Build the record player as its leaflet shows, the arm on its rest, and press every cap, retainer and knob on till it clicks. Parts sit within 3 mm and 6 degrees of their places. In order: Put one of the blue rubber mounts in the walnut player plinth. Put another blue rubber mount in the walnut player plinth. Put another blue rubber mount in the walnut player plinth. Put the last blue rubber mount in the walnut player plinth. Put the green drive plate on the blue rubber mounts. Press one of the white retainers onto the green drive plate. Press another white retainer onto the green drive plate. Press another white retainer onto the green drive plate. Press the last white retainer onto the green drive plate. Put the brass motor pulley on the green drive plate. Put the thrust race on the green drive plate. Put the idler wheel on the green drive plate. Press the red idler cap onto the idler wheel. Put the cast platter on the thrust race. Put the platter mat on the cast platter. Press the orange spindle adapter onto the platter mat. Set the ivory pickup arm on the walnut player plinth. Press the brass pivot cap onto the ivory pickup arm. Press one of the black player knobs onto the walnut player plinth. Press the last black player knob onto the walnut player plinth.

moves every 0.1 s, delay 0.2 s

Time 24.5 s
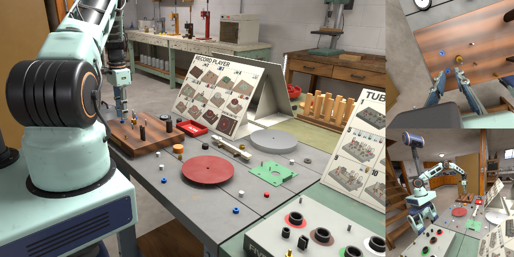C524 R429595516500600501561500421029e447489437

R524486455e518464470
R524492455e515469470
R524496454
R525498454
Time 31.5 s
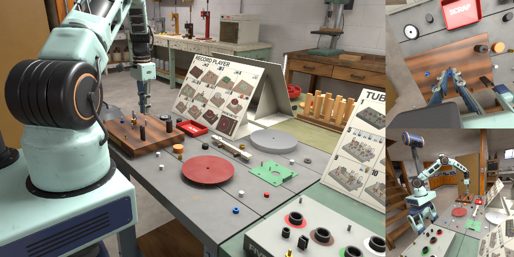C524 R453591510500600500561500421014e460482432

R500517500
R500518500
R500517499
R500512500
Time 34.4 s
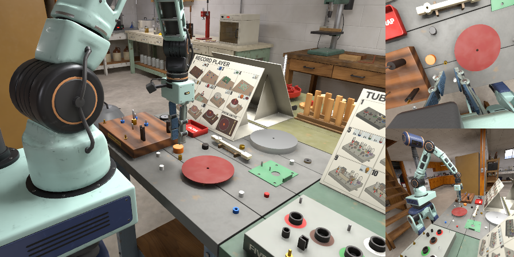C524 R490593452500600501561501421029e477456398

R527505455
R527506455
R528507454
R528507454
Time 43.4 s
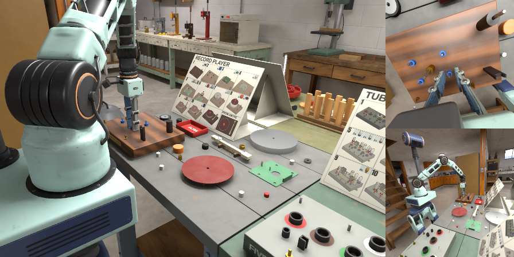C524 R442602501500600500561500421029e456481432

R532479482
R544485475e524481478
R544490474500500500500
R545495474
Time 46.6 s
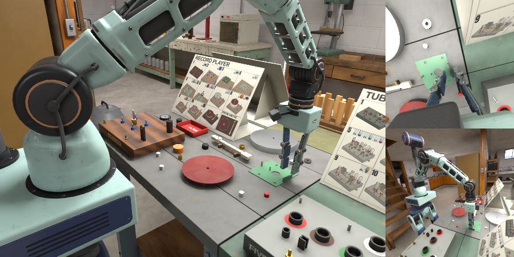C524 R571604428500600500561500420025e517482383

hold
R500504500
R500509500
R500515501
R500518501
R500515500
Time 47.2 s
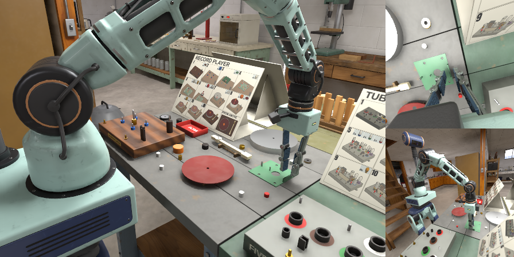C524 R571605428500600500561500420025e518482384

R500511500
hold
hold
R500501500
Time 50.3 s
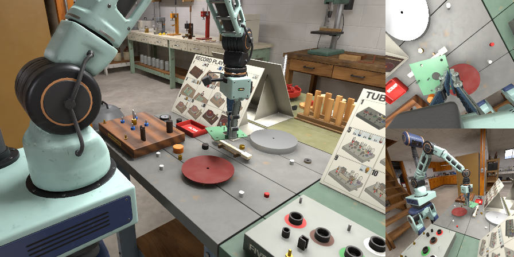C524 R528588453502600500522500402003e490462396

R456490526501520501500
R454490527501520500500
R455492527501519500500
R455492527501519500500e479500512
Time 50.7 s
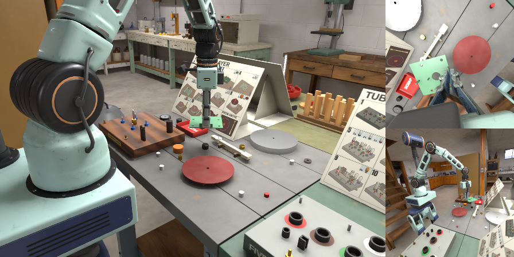C524 R508584464501600500492500400003e478459402

R455493527501520501500e479501511
R455494526501520501500e478502513
R454494528502520500500e477504514
R454495528502520499500e476505515
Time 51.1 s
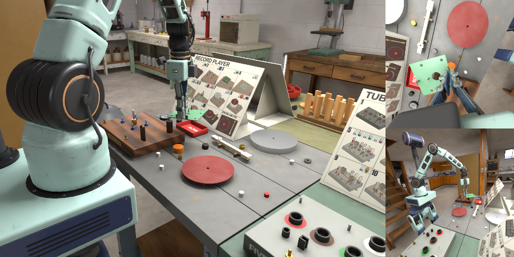C524 R488581475501600500462501407003e468459408

R453497527501519500500
R455498527501516500500
R455499527502513500500
R455500527502511500500
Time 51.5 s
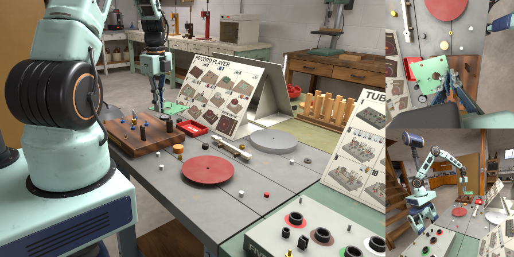C524 R467579487502600500437501423003e457461414

R455503526501509500500
R456506526501506500500
R460508524
R470509518
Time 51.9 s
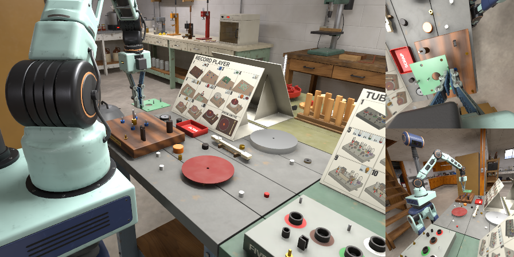C524 R450579497502600501425502434003e447467422

R480510512
R489515507
R496520503
R499520501
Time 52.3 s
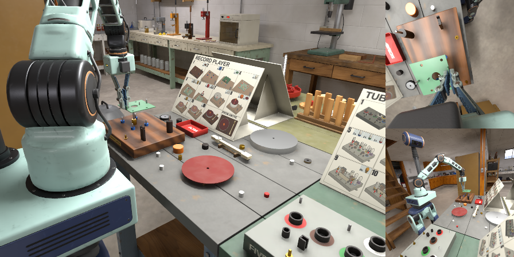C524 R433584507502600501423502437003e440474428

R500515499
R500507499
hold
R500499500
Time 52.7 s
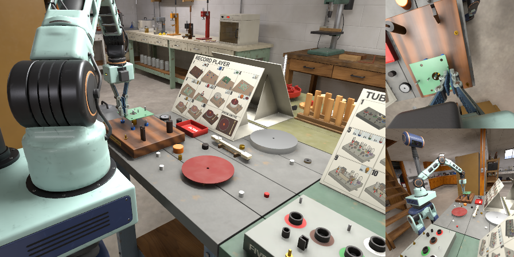C524 R432592508501600502423502437003e439479431

R500499500500500499500
hold
hold
R501503500500500499500
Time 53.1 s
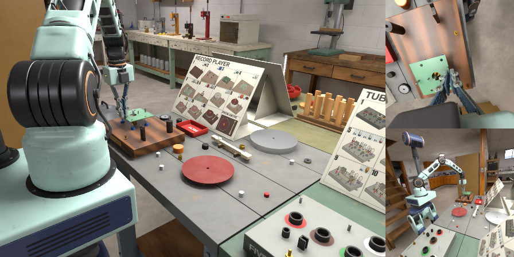C524 R432593507502600501423502437003e439479431

R502507499
R501511499501500499500
R501512499
R500511499
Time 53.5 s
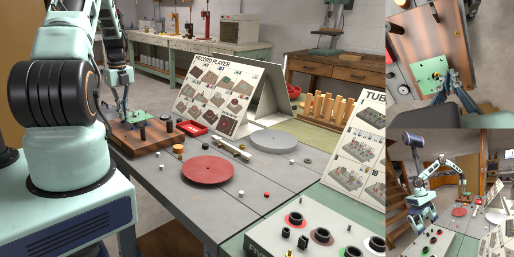C524 R432595507502600501423502437003e438480432

R500509500500500499500
R500504500
hold
hold
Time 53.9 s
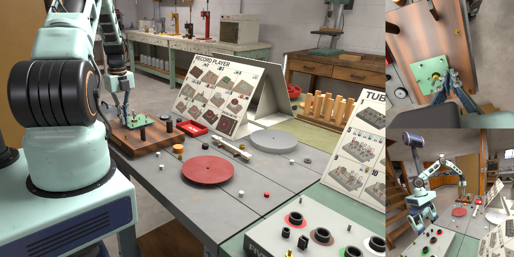C524 R433600507503600502423503437003e438482433

R500502500500501500514
R500502500500501500511
R500502500500500500500
hold
R501497501
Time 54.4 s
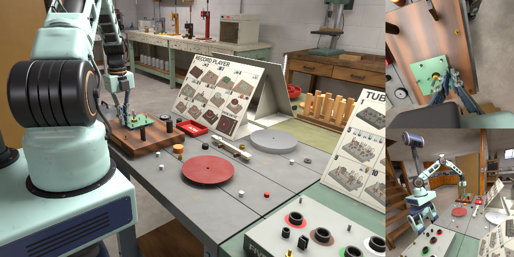C524 R432600507503600502422503437012e438482433

R500491500e504496498
R504480495
R512469486500499500500
R521467476500497500503
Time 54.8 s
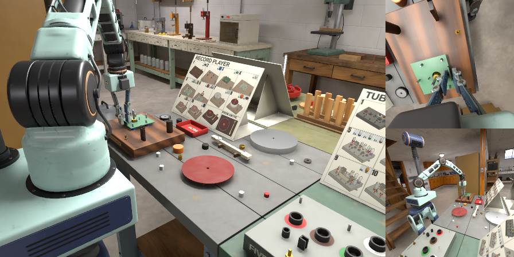C524 R433598507503600502422503437017e438481433

R528474468499496501500
R532481462498494501508
R534488460498493501500
R535495458499493501504
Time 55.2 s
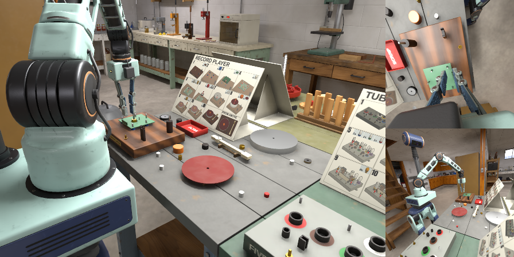C524 R441586498503600502425503434020e444468423

R535503458499493501500
R534512460498493501500
R532521464498493500500
R526531470499494500500
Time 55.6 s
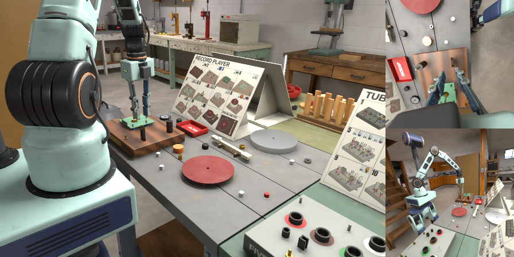C524 R457583480501600502432502426029e452458411

R519538477499496500500
R512536486499498500500
R506526494
R502515497
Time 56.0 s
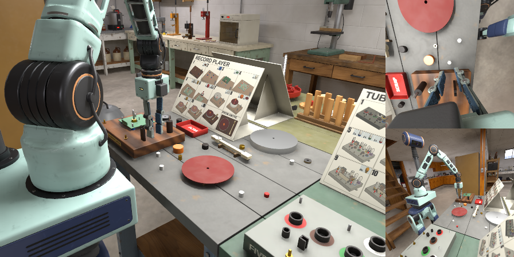C524 R468596467500600500439500421029e459459411

R500506499
hold
hold
hold
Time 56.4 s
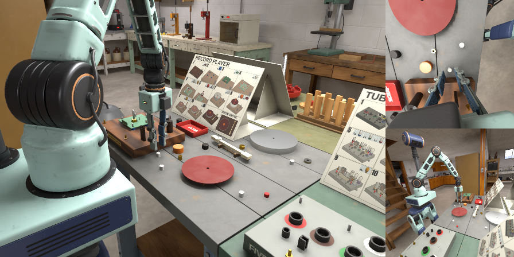C524 R470604465500600500439500420029e461463415

hold
R500504500
R500508500
R500514500e506508507
R500517500
R501515500
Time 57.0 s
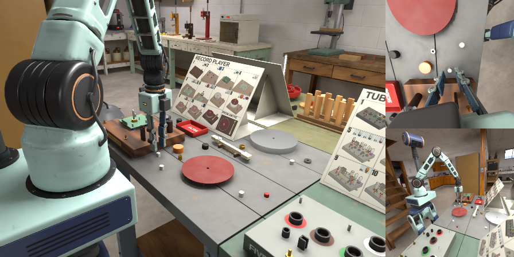C524 R470605465500600500439500420029e461463416

R500510500
R500505500
hold
hold
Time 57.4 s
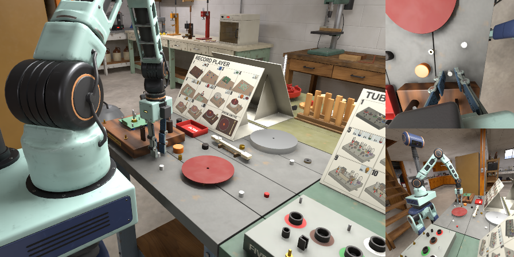C524 R470612465500600500439500420029e462467420

R500500500500500500495
hold
hold
hold
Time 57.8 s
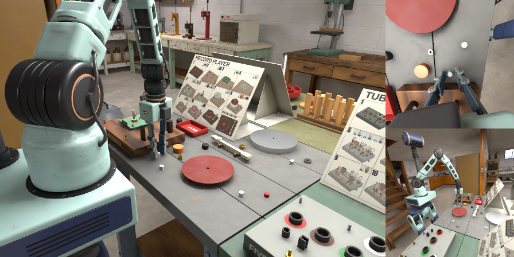C524 R470612465500600500439500420029e462468420

R500500500500500500475
hold
hold
hold
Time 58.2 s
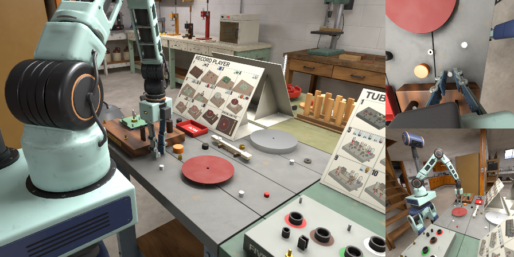C524 R470612465500600500439500420019e462468420

hold
hold
R500493500
R500483500
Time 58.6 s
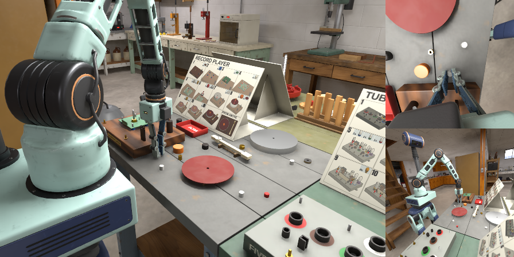C524 R470612465500600500439500420013e462468420

R499469500500497500500
R498459503500493500500
R493457515500485500500
R488461528500477500500
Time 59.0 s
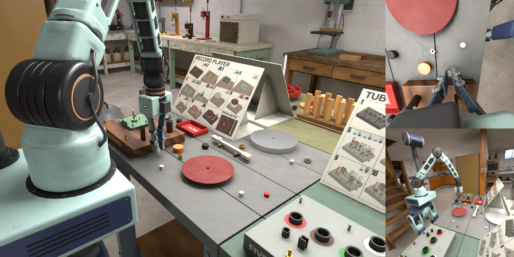C524 R470605465500600500441500419013e462463415

R482471540499470500500
R479480547499467501500
R477488549500465501500
R477491550501465501500
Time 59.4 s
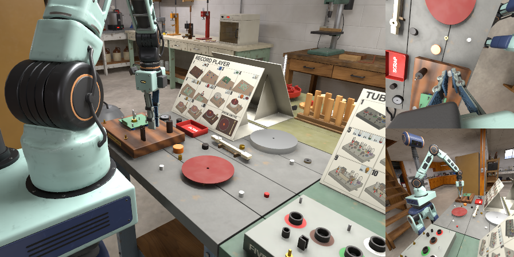C524 R465588476501600500469500405013e460459411

R477495550501466500500
R477498550501467500500
R476501551501469500500
R477504550501472500500
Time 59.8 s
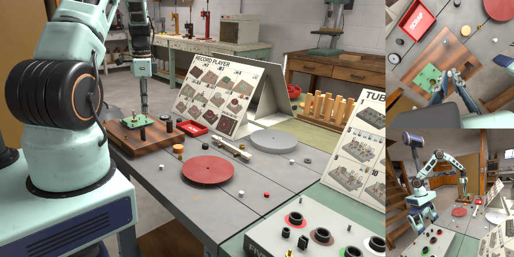C524 R456583494500600499515499401013e460469422

R479509546501481500500
R481512542501489500500
R486512530502495500500
R492510517
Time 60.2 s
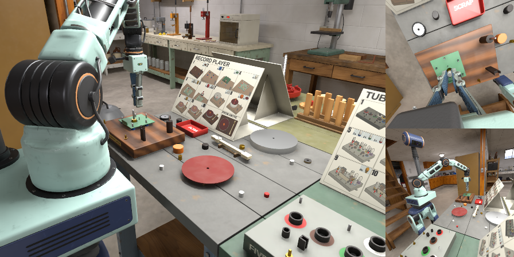C524 R446584516500600499556499417013e455488436

R498504508
R500501503
hold
R500500500
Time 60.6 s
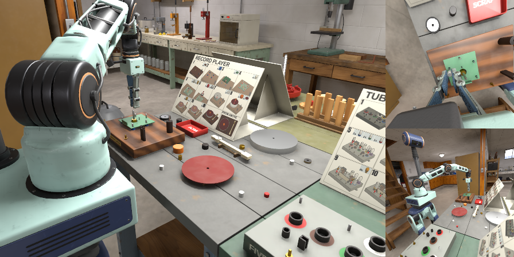C524 R440589527500600500561500421013e450500442

hold
hold
R500506500
R500512500
R499515500
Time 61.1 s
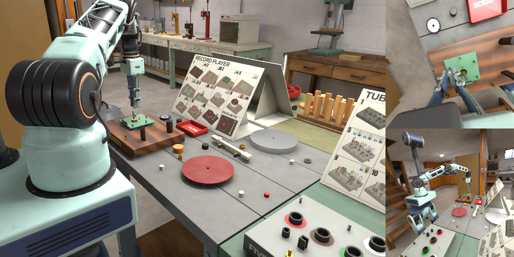C524 R440589527500600500561500421013e451500442

R499515500
R500514500
R501514500
R500512500
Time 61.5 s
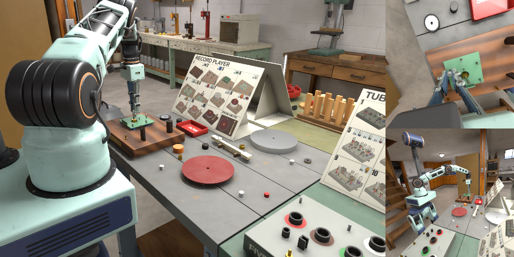C524 R440595527500600500561500421013e450503443

R500509499
R501507499
hold
hold
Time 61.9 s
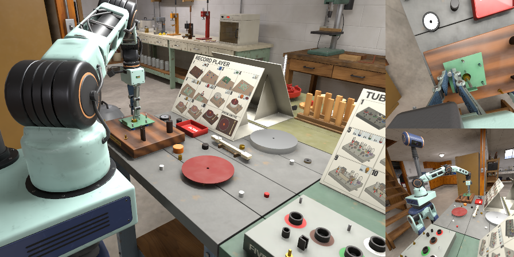C524 R440598527500600501561501421013e450504443

R500505499
R500503499
R501501499
R501499499
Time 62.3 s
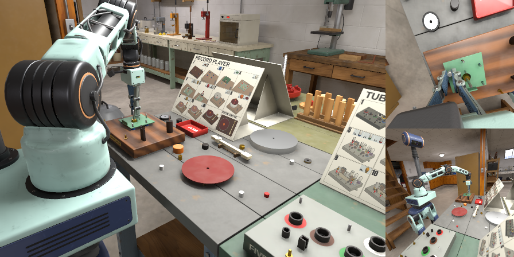C524 R440598527500600501561501421013e450504443

hold
hold
R501499499499500500515
hold
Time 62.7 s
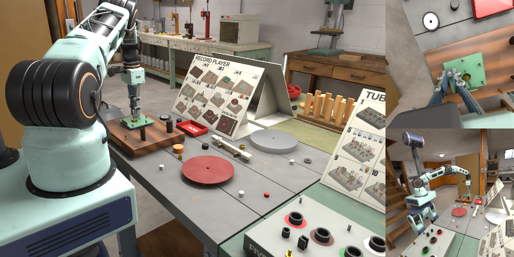C524 R440598527500600501561501421013e451504443

hold
hold
hold
hold
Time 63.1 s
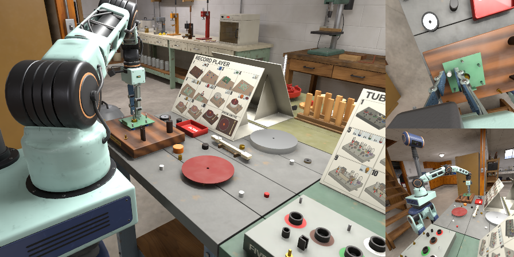C524 R440598527500600500561500421028e451505443

R499496500
R499490500
R501478498e506487495
R503465493e508476491
R508460482
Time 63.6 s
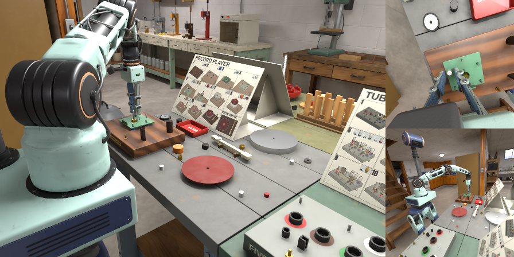C524 R440595527500600500561500421028e450504443

R512465469
R516475459
R519484453
R519493451
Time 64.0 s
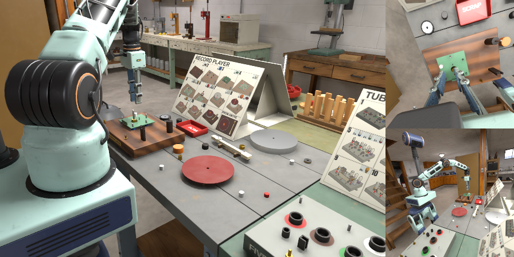C524 R443581520500600500561500421028e456487436

R520500450
R520505449499500500503
R520509451499500500503
R519512451
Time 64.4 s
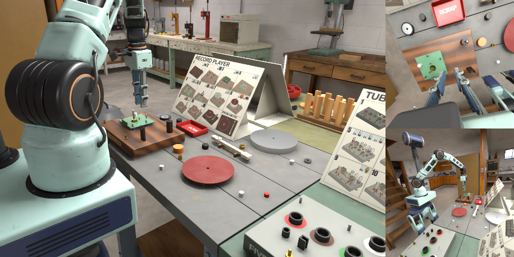C524 R453578496500600501561501421028e462468420

R519514452
R520516452
R519519453
R518521455e510493484
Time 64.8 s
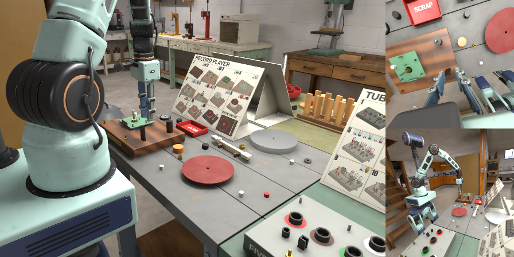C524 R462583474500600501561500421031e466458408

R518524455
R517526458
R515528463
R511525471
